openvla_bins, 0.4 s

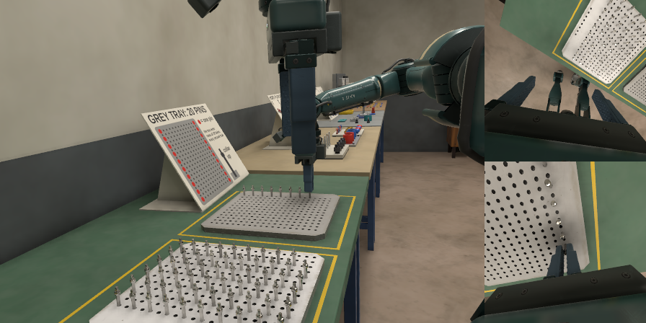R 178 67 1018, 7 98 20, 35 -21 91, 7. L 56 -31 395, 7 98 19, 3 -20 98, 110. Base. Camera 319, -7 -98 -19

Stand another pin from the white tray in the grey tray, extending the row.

128 132 129 128 128 128 44 128 128 128 128 128 128 255 128 128 128
